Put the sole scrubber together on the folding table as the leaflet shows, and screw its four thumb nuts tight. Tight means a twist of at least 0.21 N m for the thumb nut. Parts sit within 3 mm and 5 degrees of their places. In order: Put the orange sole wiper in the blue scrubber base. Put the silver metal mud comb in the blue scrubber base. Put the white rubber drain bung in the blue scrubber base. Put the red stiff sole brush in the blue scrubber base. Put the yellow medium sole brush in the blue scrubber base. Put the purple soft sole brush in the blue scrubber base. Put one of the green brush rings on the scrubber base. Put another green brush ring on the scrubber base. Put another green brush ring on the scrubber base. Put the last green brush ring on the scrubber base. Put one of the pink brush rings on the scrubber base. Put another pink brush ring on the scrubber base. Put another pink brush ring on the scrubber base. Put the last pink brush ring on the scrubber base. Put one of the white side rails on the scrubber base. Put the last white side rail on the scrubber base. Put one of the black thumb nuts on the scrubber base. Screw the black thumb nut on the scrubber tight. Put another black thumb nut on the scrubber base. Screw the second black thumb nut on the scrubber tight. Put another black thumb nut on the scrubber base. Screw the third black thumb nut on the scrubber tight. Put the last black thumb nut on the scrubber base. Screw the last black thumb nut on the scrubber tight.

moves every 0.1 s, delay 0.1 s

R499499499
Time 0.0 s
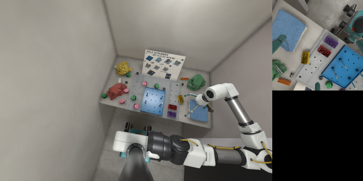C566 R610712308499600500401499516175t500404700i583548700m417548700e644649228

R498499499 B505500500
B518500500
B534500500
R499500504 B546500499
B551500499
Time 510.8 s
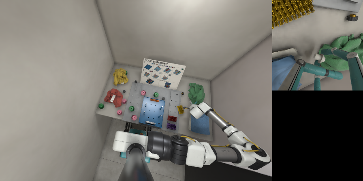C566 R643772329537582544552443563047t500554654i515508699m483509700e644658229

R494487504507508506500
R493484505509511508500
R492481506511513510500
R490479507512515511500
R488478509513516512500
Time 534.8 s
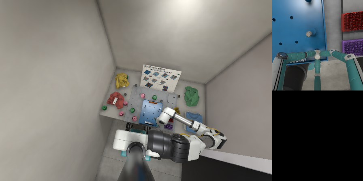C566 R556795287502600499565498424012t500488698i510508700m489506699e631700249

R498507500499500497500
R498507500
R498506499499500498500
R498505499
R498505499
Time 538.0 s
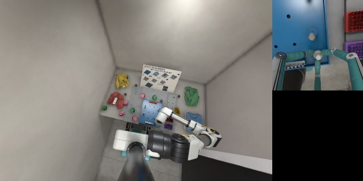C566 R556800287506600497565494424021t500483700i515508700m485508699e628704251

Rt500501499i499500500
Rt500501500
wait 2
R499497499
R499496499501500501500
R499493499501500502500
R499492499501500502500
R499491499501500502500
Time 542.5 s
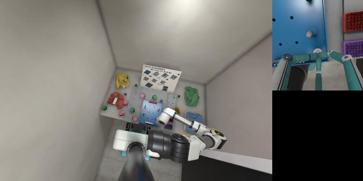C566 R556796287501600500565499424000t500500698i504504699m497505699e632700249

hold
R499506498
R499506498
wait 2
R499498498t500531483i458474472m540474472
R499490498t500507494i483488489m515488489
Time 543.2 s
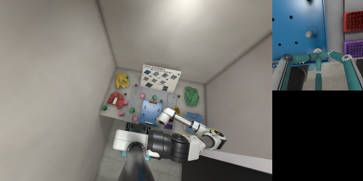C566 R556797287501600500565499424000t500500698i504504699m497505699e632700249

R499477498t500478501i513506499m485505499
R499464498500501500500t500470502i525513500m474512501
R501455499500503500500t500473503m476514503
R504451499500505500500t500486501
R508451500500507500500
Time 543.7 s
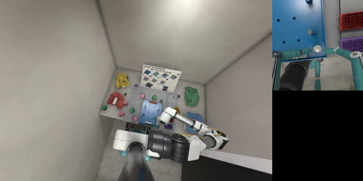C566 R556786287501600500564499423049t500469699i527515699m473515699e634695248

R511453501500510500500
R519465504500514500500
R526479506500517500500
R532490508500519500500
R535495509500519500500
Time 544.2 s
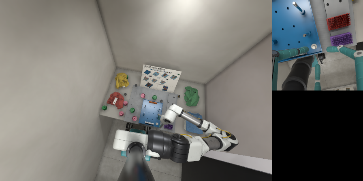C566 R564771288500600500549500413053t500467699i529516699m472517700e640683244

R535497510500520500500
R535498510500519500500
R532499509500518500500
R528499507500515499500
R518499504500510499500
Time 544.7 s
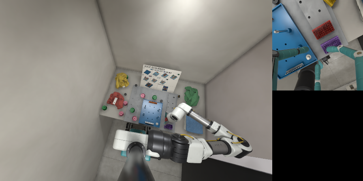C566 R578771291500600499525499403053t500467699i529516699m472517700e643671238

R509499501
R502499500500502500500
hold
hold
hold
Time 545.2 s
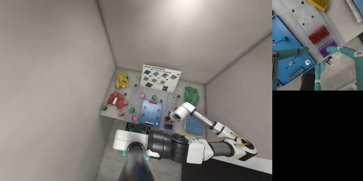C566 R582771292500600499518499402053t500467699i529516699m472517700e643669237

hold
hold
hold
R498500499
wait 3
Rt500513500i512507500m488507500
Rt500517498i523513501m477513501
Rt500525493i523513501m477513501
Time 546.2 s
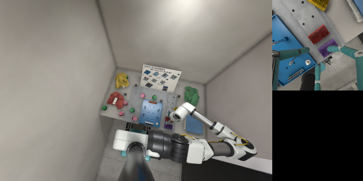C566 R581771292500600499518499402058t500474699i535520699m466520700e643669237

Rt500525491i521513499m477513499
Rt500524490i516510499m482510499
Rt500523489i512507500m488507499
Rt500522487
Rt500521486
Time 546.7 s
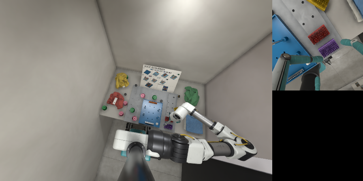C566 R581771292500600499518499402099t500517682i565538700m435538700e643669237

Rt500519485
Rt500517486
Rt500515488
Rt500513491
Rt500512491
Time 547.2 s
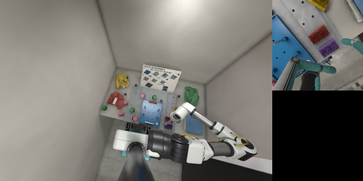C566 R581771292500600499518499402118t500545661i566538700m435538700e643669237

Rt500509493
R501500501500502500500
R504503504500504500500
R508506509500508500500
R512510513500511500500
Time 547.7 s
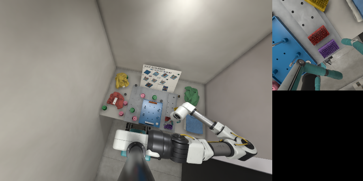C566 R582772293500600499516499401124t500553654i566538700m435538700e643669237

R515513516500514500500
R519516518500517500500
R520516518500518499500
R519515518500517499500
R516513516501515499500
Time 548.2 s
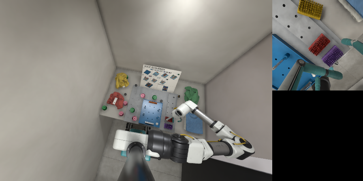C566 R590778300500600499493499400124t500554654i566538700m435538700e642672238

R514511513501512500500
R511509510501510500500
R509506508500508500500
R505504506e500498502
hold
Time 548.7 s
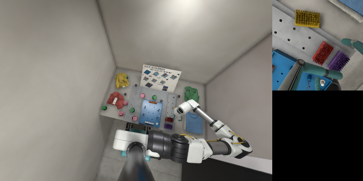C566 R595782305500600499478499402124t500554654i566538700m435538700e642674239

hold
hold
hold
R498503499
R497507499
R495512499
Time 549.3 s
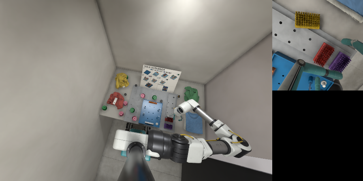C566 R596784305500600499478499402124t500554654i566538700m435538700e642675240

R494516499
R493520499
R492523499
R492524498
R492524498
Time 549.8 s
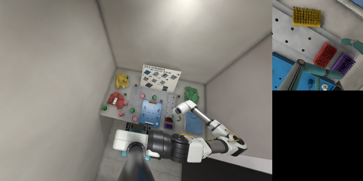C566 R594790305500600499478499402124t500554654i566538700m435538700e641679241

R493523498
R494521499
R496519499
R498516499
R498512499
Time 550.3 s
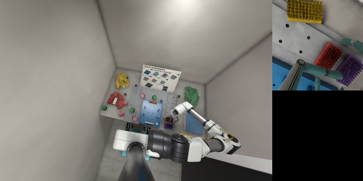C566 R592801305500600499478499402124t500554654i566538700m435538700e638686243

R498508499
R499505499
hold
hold
hold
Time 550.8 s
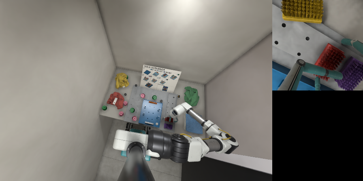C566 R591804304500600499478499402124t500554654i566538700m435538700e638688243

hold
Ri489494500m511494500
hold
hold
Ri494497499m503498500
Ri492495499
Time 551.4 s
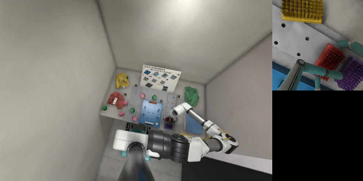C566 R592804304500600499478499402107t500554654i554531699m445531700e637688243

Ri490494499
Ri491495500
Ri491496501
Ri492497502
R497499501501501500500i492497503
Ri493498503
R497499500i494499502
Ri494499500
Ri494500498
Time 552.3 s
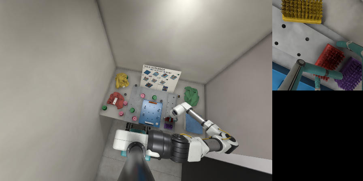C566 R592803305501600499477499403106t500554654i554531701m446531700e637688243

Ri490496498m512493500
Ri484492499
hold
Rm510495500
Rm515494499
Rm519493498
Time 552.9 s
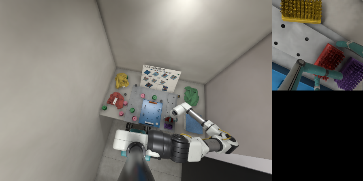C566 R592804304501600499477499403100t500554654i554530699m452526700e637688243

R498499501m522493498
Ri484494500m524494497
Rm526494497
Rm527495497
hold
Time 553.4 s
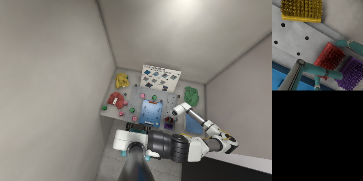C566 R591804304500600499477499403099t500554654i557529700m457525700e638688243

Rm526496497
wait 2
R501496500m525494497
R501492500
R501488500
R501486500m524493497
R502486499m521493497
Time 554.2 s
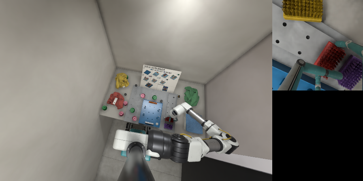C566 R591802304500600499477499403094t500554654i552527700m458525700e639686242

R502486499m520493497
R500487499m515496497
R500487499m511499498
Rm508503498
R499494499m505507499
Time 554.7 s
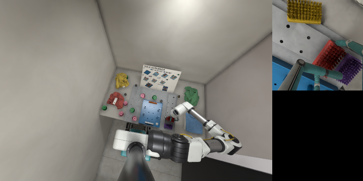C566 R592797304500600500477500403093t500554654i554526700m460521699e639683242

hold
hold
hold
R497490499
R496481500
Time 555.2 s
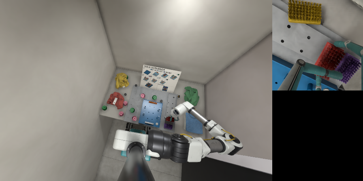C566 R592796304500600499477500403095t500554654i550525700m456529699e639683242

R495469501
R494460501
R493452500
R490448500
R478455499499499500500
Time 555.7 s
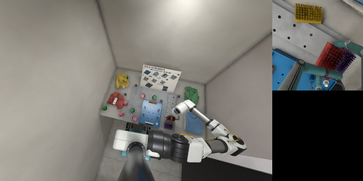C566 R590783305500600500477500403096t500554654i550525700m456529699e641677241

R465465500
R452479500499499499500
R446488502499500498500e487534531
R442494501
R442496500499500498500
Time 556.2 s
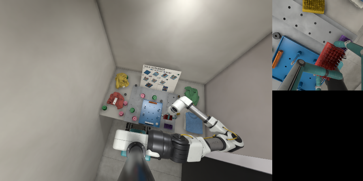C566 R575772305501600499478499402095t500554654i550525700m456529699e638686250

R442497500
R442497501499499498500
R442498502
R443500502
R446508501499499499500
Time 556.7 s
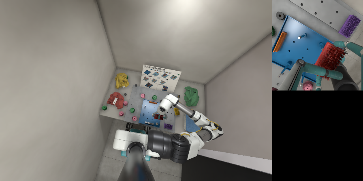C566 R552771306503600498479498402095t500554654i550525700m456529699e625704267

R453519500
R468533499500500499500
R482543499
R493547499
R498545498
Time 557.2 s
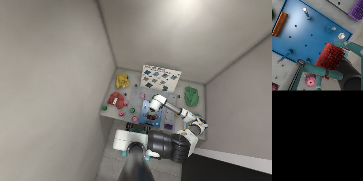C566 R539780306505600497479498402095t500554654i550525700m456529699e616713272

R499539498
R499533498
R499525499
R499518500
R499510499
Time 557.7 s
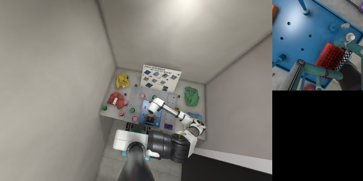C566 R539796306505600497479498402095t500554654i550525700m456529699e614717268

R499505499
R499501499
hold
hold
hold
hold
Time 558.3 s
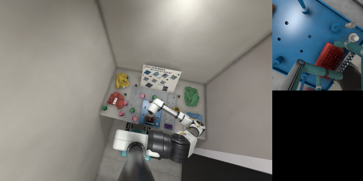C566 R539799306504600498479499402095t500554654i550525700m456529699e613718267

R499499500
R500500500500501500500
R501501500500503500500
R501502500500504500500
R501502500500504500500
R501501500500503499500
R501501500500502499500
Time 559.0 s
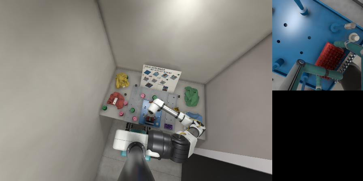C566 R539800306504600497475498403095t500554654i550525700m456529699e613718267

R500500500500502500500
R500500500
R499500500500501500500
hold
R499499499
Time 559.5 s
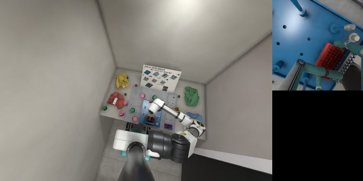C566 R540800306504600497473498404095t500554654i550525700m456529699e613718267

hold
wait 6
R499500499
hold
R499501498
R499502498
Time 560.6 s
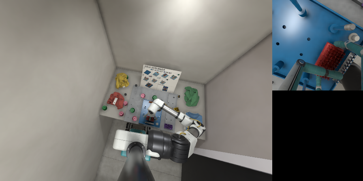C566 R540800306504600497473498404095t500554654i550525700m456529699e613718266

R499502499
R499503499
R499503500
R499503499
R498503499
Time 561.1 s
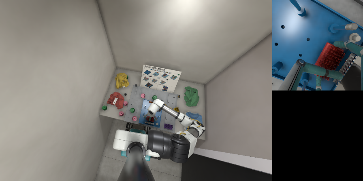C566 R540802306504600497473498404095t500554654i550525700m456529699e613718266

R498502499
R499503499
Rm502492502
Rm503488503
Rm504485504
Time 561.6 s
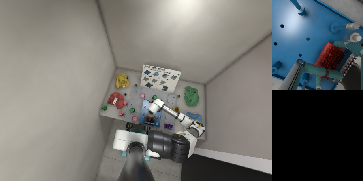C566 R539802306503600497473498404095t500554654i550524700m456527699e613718266

Rm505487503
Ri488500500m505492502
Rm506494501
Ri487499499m506495501
Rm507495501
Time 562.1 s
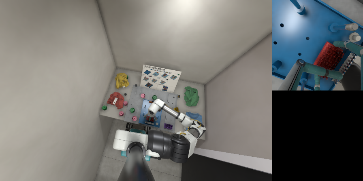C566 R539802306502600497474497403094t500554654i550524700m455525701e613718266

Ri487498499
R500501501
R500500501m507496501
Ri487498500m508497501
R499500501m509496500
Ri488497500m510495500
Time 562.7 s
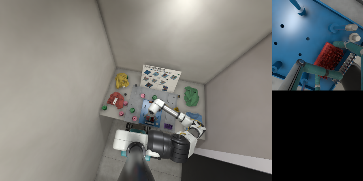C566 R539802306503600497473498404094t500554654i549523700m455526701e613718266

Rm510495500
hold
Ri506504500m494496502
Ri512507500m488500502
Ri516510499m483502500
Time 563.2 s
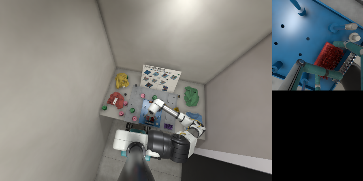C566 R539801306503600497473498404094t500554654i550523700m455526701e613718266

Ri509505499m477508498
Ri498499500m478511496
Ri492495501m486514496
Rm502511498
Ri496499500m514500500
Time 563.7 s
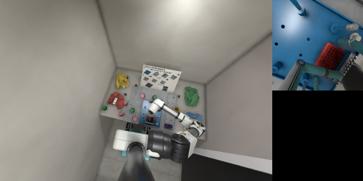C566 R540802306504600497473498404119t500554654i559529700m430536699e613718266

Ri498502499m515493501
Rm510491501
Rm504494501
hold
Rm501497501
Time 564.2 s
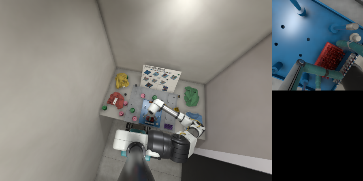C566 R540802306504600497473498404106t500554654i555529699m446532700e613718266

Rm502496501
Rm502495501
R500499500
R500497500500499500500m502496500
R500494499501499501500m502498500
R500491498501498502500m501501499e510493499
R500489498501497502500i499501500m499503499
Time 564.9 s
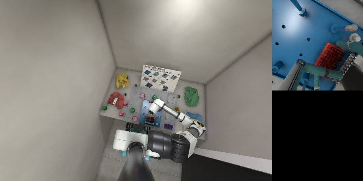C566 R540800306503600498474498403104t500554654i555530699m448528700e614717266

R501489498501497502500m498503499
R500490498501498502500i500501500
R500492498i500501500
R499494499501499501500
hold
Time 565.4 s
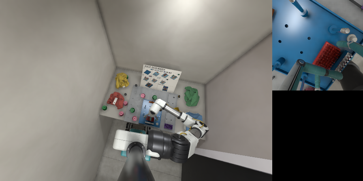C566 R540797306501600499477499403106t500554654i554531699m446531699e617715266

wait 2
R499499499
hold
Rt500494508
Rt500483518
Rt500484517
Rt500489512
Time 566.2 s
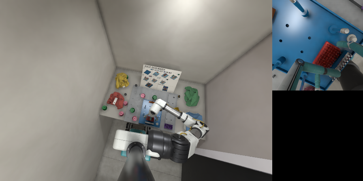C566 R540796306500600499477499403098t500542667i554531699m446531699e617714265

hold
hold
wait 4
R499501499
R499503499
R499504499
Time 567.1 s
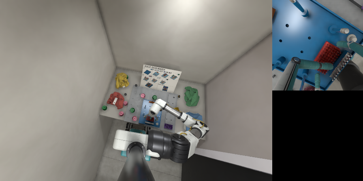C566 R540796306500600499477499403094t500536675i554531699m446531699e617714265

R499504499
R499504499
R499504499
R499504499
R499504499
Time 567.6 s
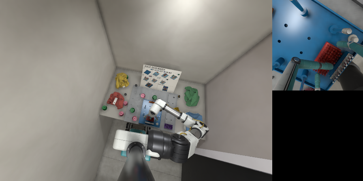C566 R540798306500600499477499403094t500536675i554531699m446531699e617715265

R499504499
R499503499
R499503499
R499502499
Rt500499500
